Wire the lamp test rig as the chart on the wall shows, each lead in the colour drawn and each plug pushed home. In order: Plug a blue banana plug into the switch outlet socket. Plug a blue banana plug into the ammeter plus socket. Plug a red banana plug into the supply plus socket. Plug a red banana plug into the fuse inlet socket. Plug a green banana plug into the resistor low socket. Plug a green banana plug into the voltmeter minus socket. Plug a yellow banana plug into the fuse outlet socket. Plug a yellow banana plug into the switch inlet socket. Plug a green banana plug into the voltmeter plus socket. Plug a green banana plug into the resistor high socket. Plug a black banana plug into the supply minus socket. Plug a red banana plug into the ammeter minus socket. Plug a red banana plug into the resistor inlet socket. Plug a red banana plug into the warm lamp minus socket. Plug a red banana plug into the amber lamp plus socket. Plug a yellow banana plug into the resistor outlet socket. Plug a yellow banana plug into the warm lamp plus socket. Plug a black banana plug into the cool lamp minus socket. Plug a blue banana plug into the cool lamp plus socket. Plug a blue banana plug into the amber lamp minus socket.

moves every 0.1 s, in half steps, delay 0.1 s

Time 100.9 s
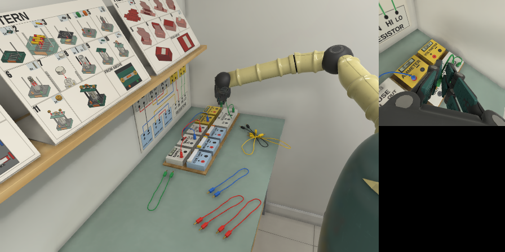C530 R534657603499566575600500501011e642584520

R490508598557482504500e491542511
R492520593555482506500
R495532585553482506500
R495544569547484505500
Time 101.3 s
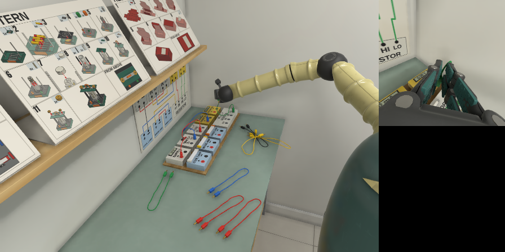C530 R532661624487531594599500513011e639595522

R496552553535488504500
R499556530523492504500
R501554512512494503500
R502544502
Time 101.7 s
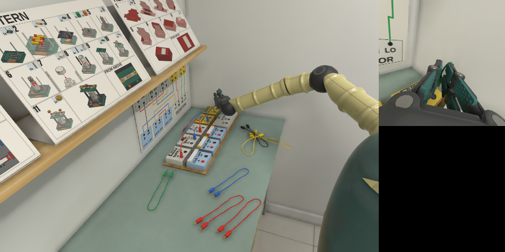C530 R532672632480513597598500520011e635607523

R500530500
R498514498
hold
R500500498
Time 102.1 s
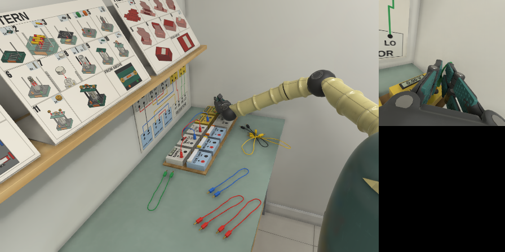C530 R532676632480513597598500520011e634610523

hold
hold
R500498500502500500500
R500500500
R498502500
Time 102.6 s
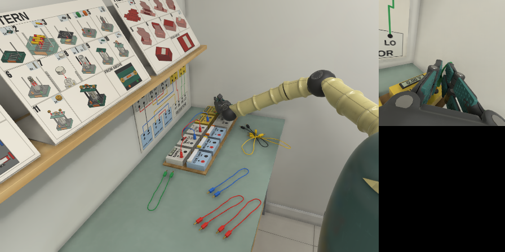C530 R532676632480512597598500520011e634610523

R498504498
R500504498
R500504498
R500504498
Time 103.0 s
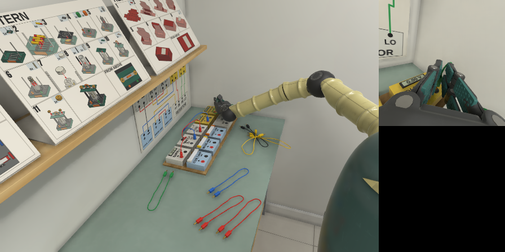C530 R532677632480512597598500520011e634611523

hold
R500502498
R500504498
R500508500
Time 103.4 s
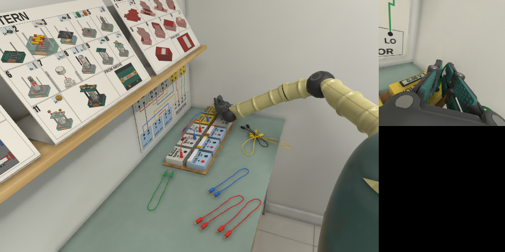C530 R532678632480512597598500520011e634612523

R498510500
R498512500
R498512500
R500512500
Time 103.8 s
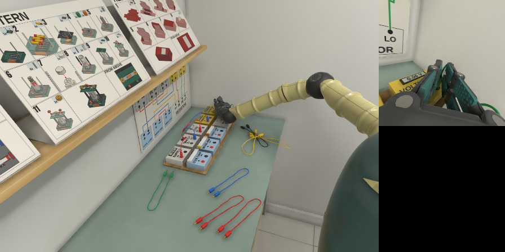C530 R532680632480512597598500520011e633613523

R500514500
R500516500
R498502500500500500500
hold
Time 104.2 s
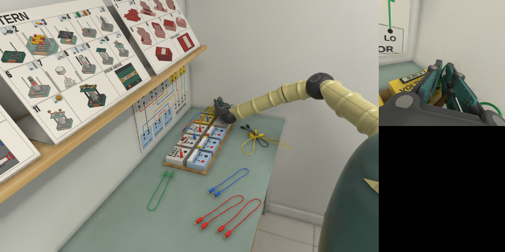C530 R532680632480512597598500520011e633613523

hold
hold
hold
hold
R498496500500500500500
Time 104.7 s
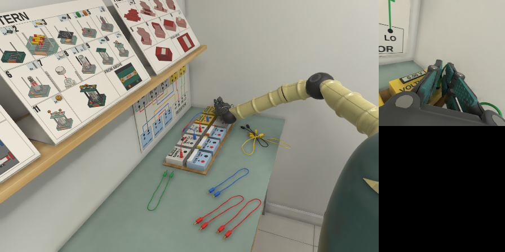C530 R532680632480512597598500520011e633613523

R498492500
R498486498
R498480498
R498478498
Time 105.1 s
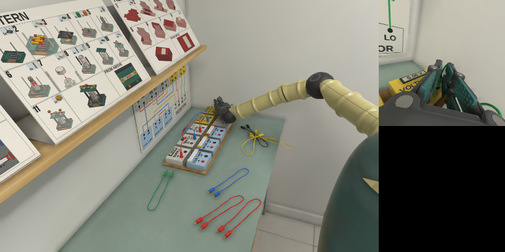C530 R532680632480513597598500520011e633612523

R500484498
R502494500
R504498502
R504500502
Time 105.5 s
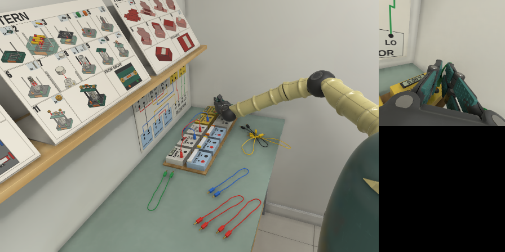C530 R532677632480512597598500520011e634611523

R500504500
R498506498
R496504498
R494500501
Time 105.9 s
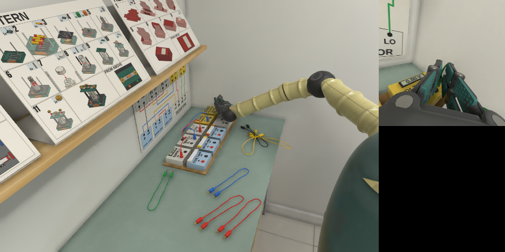C530 R532677632480512597598500520011e634611523

R490500501
R486500501
R482500502
R478500502
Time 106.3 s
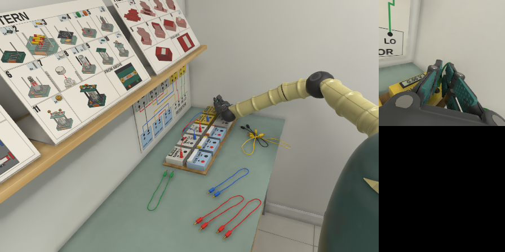C530 R531677633481512597598499520011e632612523

R476500501
R480502498
R490502499
R500500500
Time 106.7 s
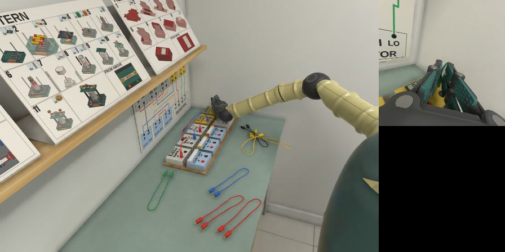C530 R527677633480512597598500520011e629613523

R508498499
R518496498
R526494495
R520494496
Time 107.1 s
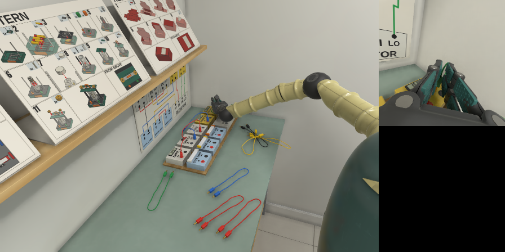C530 R529677633480512597598500520011e632611523

R514496499
hold
hold
hold
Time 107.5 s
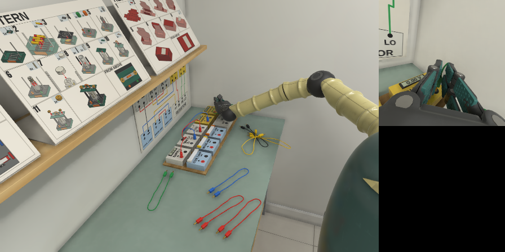C530 R532677632480512597598500520011e634611523

hold
R502500498
R502500496
R500502498
R500502498
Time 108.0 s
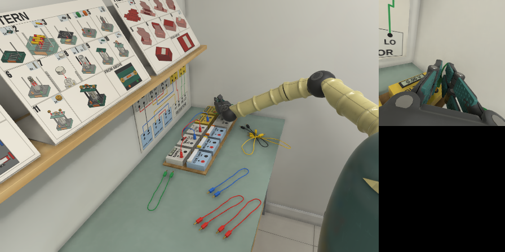C530 R532677632480512597598500520011e634611523

R500504498
hold
R500504498
R498508498
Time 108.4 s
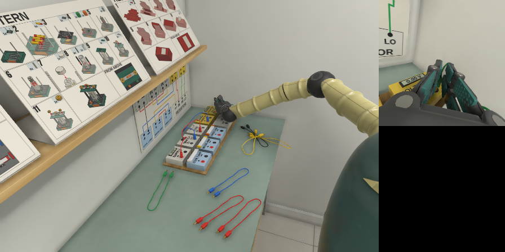C530 R532677632480512597598500520011e634611524

R498510500
R498516500498500500500
R498520500
R498502500500500500500
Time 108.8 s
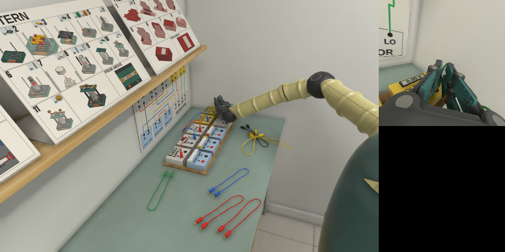C530 R532678632480511597598500520011e634612523

R498502500498500498500
hold
R500502500
hold
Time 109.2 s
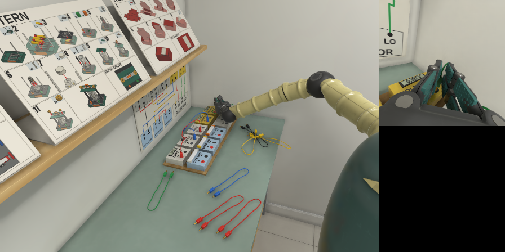C530 R532677632480511597598499520011e634612523

hold
R500504500498500500500
hold
R500506498
hold
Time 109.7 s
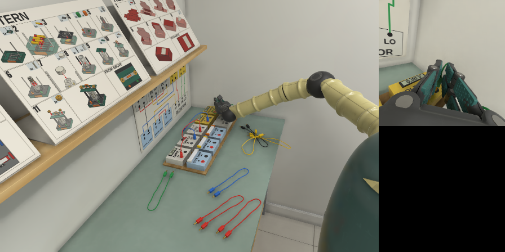C530 R532677632480512597598500520011e634612523

R498506500
R498506500498500500500
R500506500
R502508500
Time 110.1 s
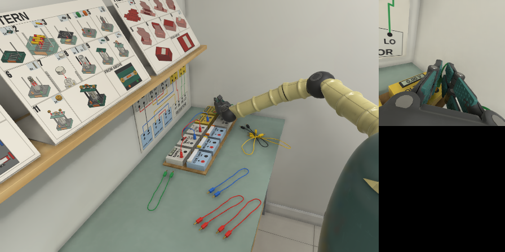C530 R532677632480512597598500520011e634612523

hold
R500506498
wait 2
R498508496
R496506498
hold
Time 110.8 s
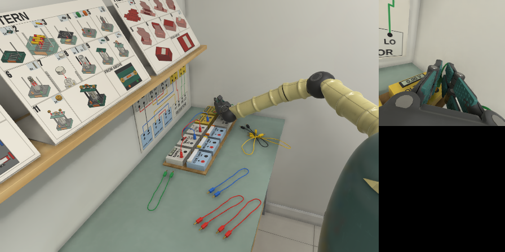C530 R532678632480511597598500520011e634612523

R496508500
R496506500
R496506502
R498506504
hold
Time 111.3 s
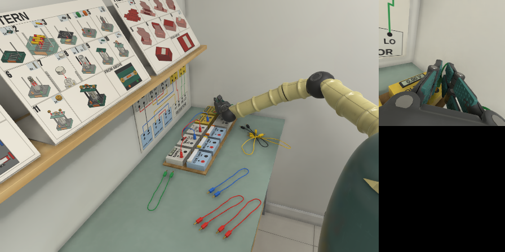C530 R532677632481512597598500520011e633612523

R500508502
R502506500
R504506500
hold
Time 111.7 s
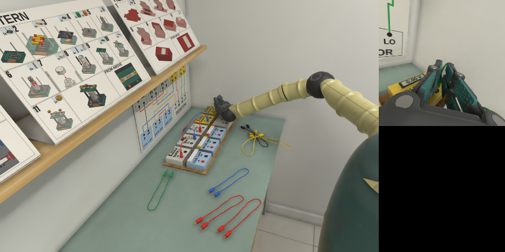C530 R532678633480512597598500520011e634612523

R504506498
R506506495
R503508494
R501508494
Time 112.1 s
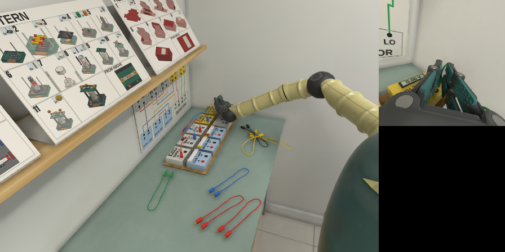C530 R532678632480511597598501520011e634612524

R501506494
R499506494
R498506496
R496506496
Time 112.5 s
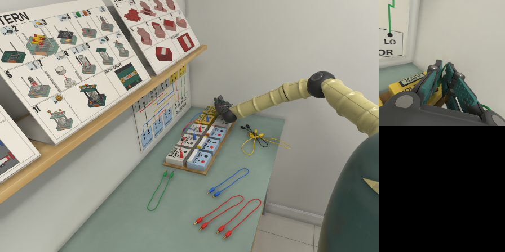C530 R532678632480511597598500520011e634612524

R494506499
R494506499
R494508499
R492506499
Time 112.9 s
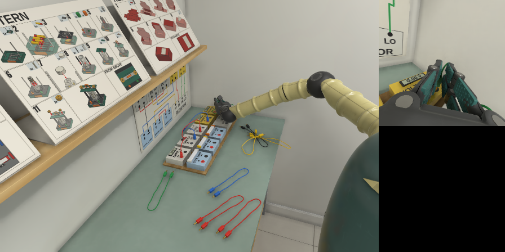C530 R532678632481512597598500519011e634612523

R490506501
R492506503
R494508503
R496506502
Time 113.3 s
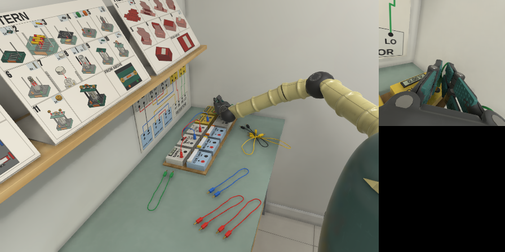C530 R531678632481512597598500519011e633612523

R498506504
R501506506
R503506506
R504506504
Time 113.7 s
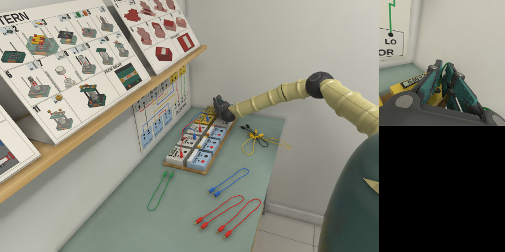C530 R531678632480512597598500520011e633612523

R507506505
R509506505
R508506503
R506506501
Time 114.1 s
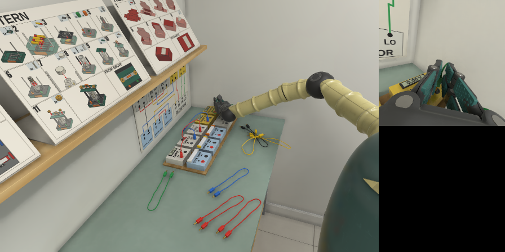C530 R532678633480512597598500520011e634612524

R502502500
R500502500500500500500
R500504500
R500506500500500502500
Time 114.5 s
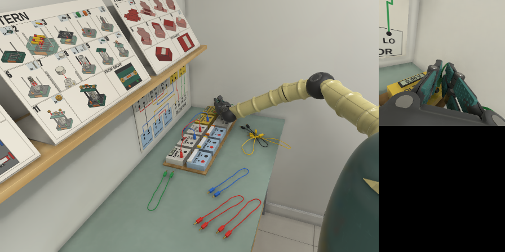C530 R532679633480512597598501520011e634613523

R500508500500500502500
R500508500
R500508500
R500508500
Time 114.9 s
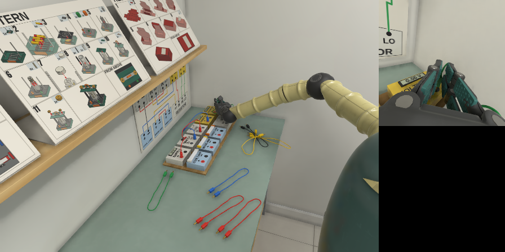C530 R532679633479512597598502521011e634613524

R500508500
R500508500498498502500
R498510500
R498512500500500500500
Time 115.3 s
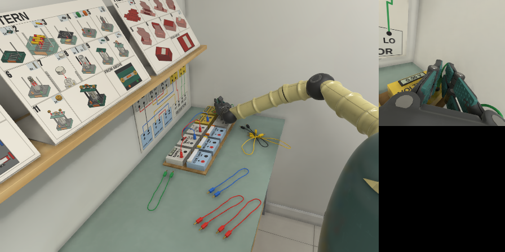C530 R532680633479511597598503521011e634614524

hold
R498514500
R500514500
R500514500500500500500
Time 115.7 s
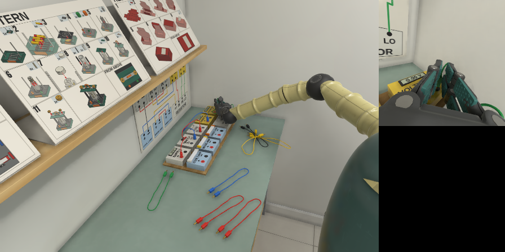C530 R532680633479510597598503521011e634614524

hold
R498502500
hold
hold
hold
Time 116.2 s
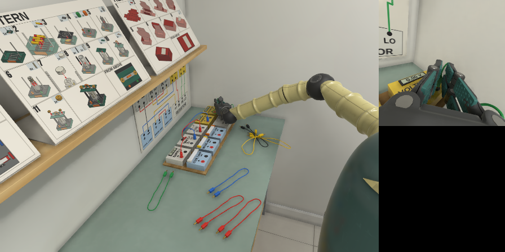C530 R532680633479511597598503521011e634614524

hold
R498502502500500500514
R498502502500500500507
hold
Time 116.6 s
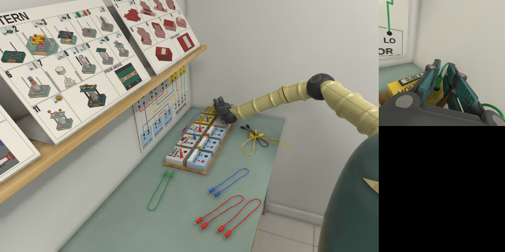C530 R532680633479511597598503521025e634614524

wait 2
R500500500
R500500502
hold
R498500502502500502482
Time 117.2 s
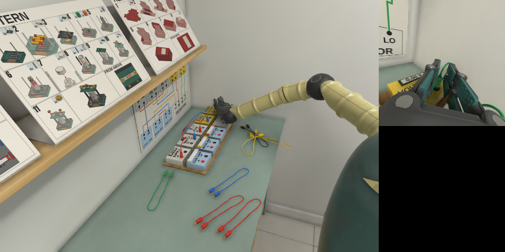C530 R532680633479511597598503521018e634614524

R498500500
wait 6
R500500500
hold
R502502500
R502504500
R500508500
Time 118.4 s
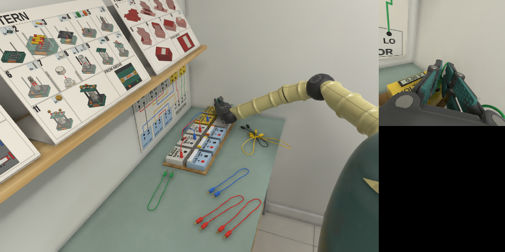C530 R532680634478511597598504521011e634614524

R500510500
R500514500
R500516500
R500518500
R500522500
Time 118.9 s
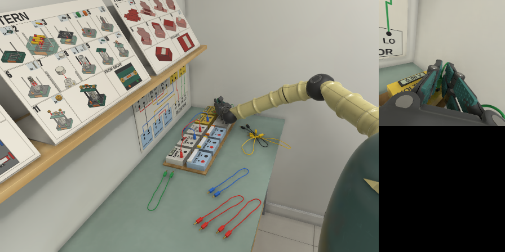C530 R532680634478511597598504521011e634615524

R500524500
R498504502500500500500
R500504500502500500500
hold
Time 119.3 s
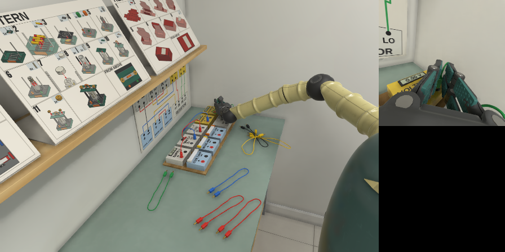C530 R532680634478512597598505521011e634614524

hold
hold
hold
hold
R500502500504500498500
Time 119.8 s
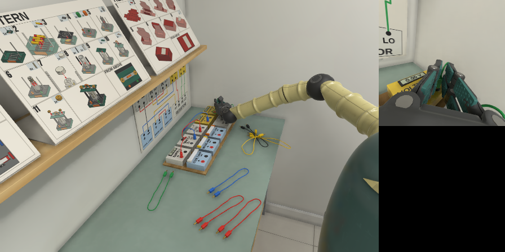C530 R532680634478512597598504521011e634614524

R500500498
R500496500
R500490500
R500484500
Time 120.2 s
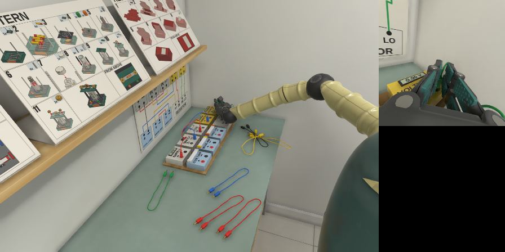C530 R532680634478511597598503521011e634614524

R500482500
R500484500
R500490500
R502496498
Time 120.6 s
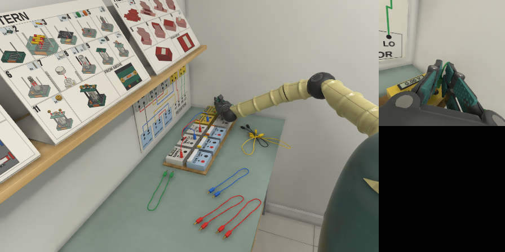C530 R532677634479511597598503521011e635613524

R502502498
R500504498
R498504498
R496502498
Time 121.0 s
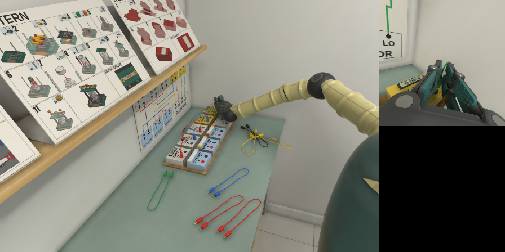C530 R532678634479511597598503521011e635613524

R494500499
R490500499
R486500499
R480500502
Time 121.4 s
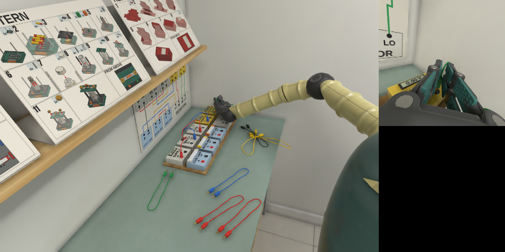C530 R531678634479511597598502520011e633613523

R472500503
R470504503
R480502502
R490502499
